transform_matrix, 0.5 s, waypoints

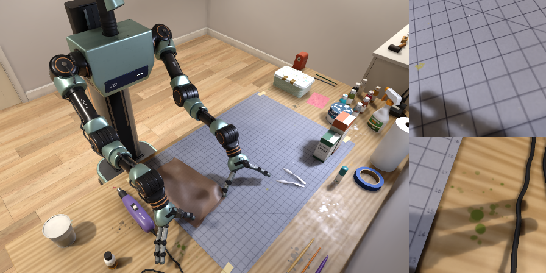R 786 -267 21, 60 -2 -80, 26 -94 22, 126, tips 0 -102 125, 12 102 128, -12 101 129. L 808 85 13, 68 -11 -73, -31 -94 -14, 126, tips 0 102 125, 12 -102 129, -12 -102 129. Camera 1114 -515 916, -49 52 -70, 70 71 4
right matrix: 0.753 0.263 0.603 0.786 0.342 -0.939 -0.019 -0.267 0.562 0.221 -0.797 0.021; gripper: 0.126; thumb: 0.000 -0.102 0.125; index: 0.012 0.102 0.128; middle: -0.012 0.101 0.129
left matrix: 0.669 -0.306 0.677 0.808 -0.318 -0.942 -0.111 0.085 0.671 -0.141 -0.728 0.013; gripper: 0.126; thumb: 0.000 0.102 0.125; index: 0.012 -0.102 0.129; middle: -0.012 -0.102 0.129

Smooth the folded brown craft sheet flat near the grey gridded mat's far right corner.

right matrix: 0.753 0.262 0.604 0.786 0.354 -0.934 -0.037 -0.268 0.555 0.242 -0.796 0.016; thumb: 0.000 -0.100 0.127; middle: -0.012 0.102 0.128
left matrix: 0.668 -0.311 0.676 0.804 -0.333 -0.937 -0.102 0.093 0.666 -0.157 -0.730 0.007; index: 0.012 -0.103 0.128; middle: -0.012 -0.102 0.128
